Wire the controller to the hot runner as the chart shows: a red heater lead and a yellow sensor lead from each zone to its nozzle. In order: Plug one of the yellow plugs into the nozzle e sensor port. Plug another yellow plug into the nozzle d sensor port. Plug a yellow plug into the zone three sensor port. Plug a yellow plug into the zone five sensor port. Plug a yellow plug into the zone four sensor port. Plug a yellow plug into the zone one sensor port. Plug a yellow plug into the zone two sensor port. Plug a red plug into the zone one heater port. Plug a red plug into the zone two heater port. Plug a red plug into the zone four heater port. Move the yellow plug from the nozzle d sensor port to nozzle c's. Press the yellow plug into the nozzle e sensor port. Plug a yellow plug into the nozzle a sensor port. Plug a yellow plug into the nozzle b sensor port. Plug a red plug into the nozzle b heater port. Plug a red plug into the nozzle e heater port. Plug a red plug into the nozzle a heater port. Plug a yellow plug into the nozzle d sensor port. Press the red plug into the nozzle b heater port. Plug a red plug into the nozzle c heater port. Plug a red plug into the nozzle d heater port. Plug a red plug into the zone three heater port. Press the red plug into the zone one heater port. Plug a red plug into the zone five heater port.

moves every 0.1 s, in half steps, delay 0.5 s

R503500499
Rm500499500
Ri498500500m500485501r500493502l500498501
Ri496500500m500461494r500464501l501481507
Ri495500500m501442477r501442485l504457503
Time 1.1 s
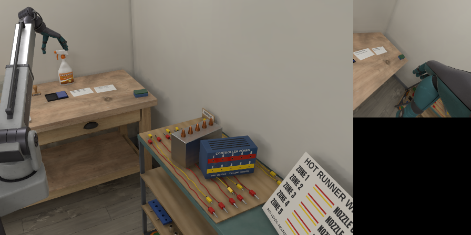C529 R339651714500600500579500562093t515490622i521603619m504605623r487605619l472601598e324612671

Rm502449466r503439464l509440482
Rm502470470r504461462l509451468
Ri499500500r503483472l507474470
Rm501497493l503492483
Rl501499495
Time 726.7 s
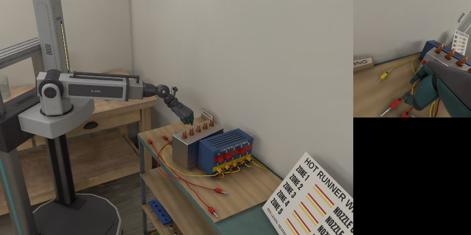C529 R521733661517595527586499449011t515527622i515568623m506536587r491531578l482532570e463683655

R501512503500464500500
R501514503500464500500
R502516504502466501500
R501516503502466501500
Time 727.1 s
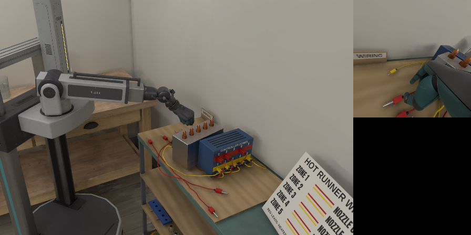C529 R521735663510595529595500470011t515527622i515568623m506536587r491531578l482532570e464685649

R501518503500464500500
R500518500500464500500
R500518500502466501500
R501518503502468501500
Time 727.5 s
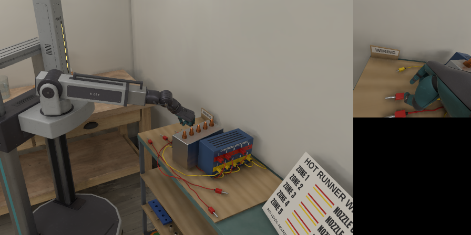C529 R520737665502595530600499497011t515527622i515568623m506536587r491531578l482532570e468687644

R502514501500474500500
R501510498500480500500
hold
hold
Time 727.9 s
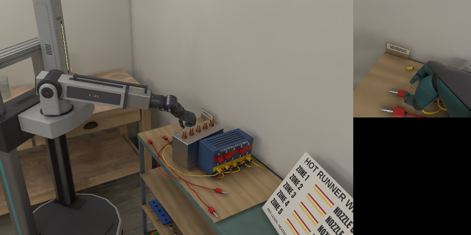C529 R520742666492595529596500527011t515527622i515568623m506536587r491531578l482532570e474691640

hold
R500506500497498498500
R499514502491496496500
R498514503487496494500
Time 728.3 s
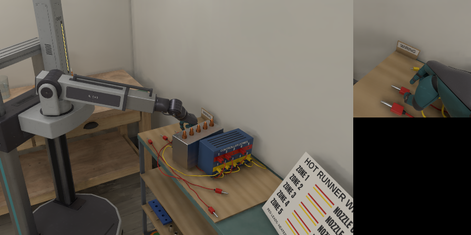C529 R520745667487595527590500545011t515527622i515568623m506536587r491531578l482532570e479693637

R498514503487496494500
R499514502492496494500
R500514500493496496500
R501514498
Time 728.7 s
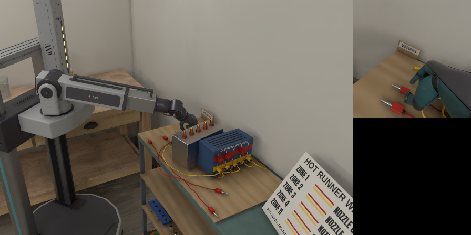C529 R520746667487596526588500547011t515527622i515568623m506536587r491531578l482532570e479694637

R499514497498500499500
R499508497
hold
R501500498
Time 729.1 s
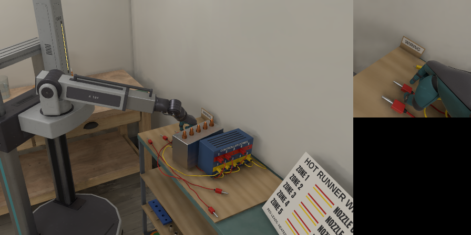C529 R520749667490598517586500550011t515527622i515568623m506536587r491531578l482532570e478695641

hold
Rt500501500
Rt500504500i500497500
hold
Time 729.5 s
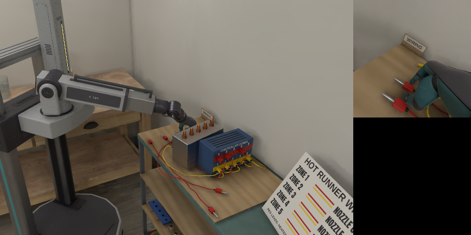C529 R520752667491598515586500551011t515527622i515568623m506536587r491531578l482532570e478697641

Rt499504501i500497500
Rt500504500i501496499
Rt500504500i501495499
Rt500505500i500498500
Rt500504500i500502501
Rt501514494i501491498m500499498r500500498l501500499
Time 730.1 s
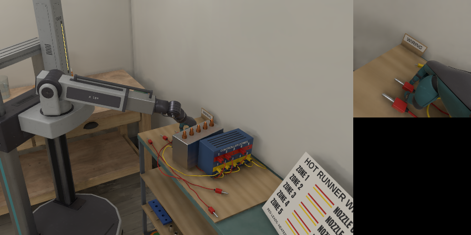C529 R520752667491598515586500551007t515530622i515566623m506536587r491531578l482532570e478698641

Rt504529485i505473490m500498496r500499496l501499496
Rt506538475i508460480m500498496l502499496
Rt506536477m500498496r500499496l502499496
Rt506537476i508460479m500498496r500499496l502500496
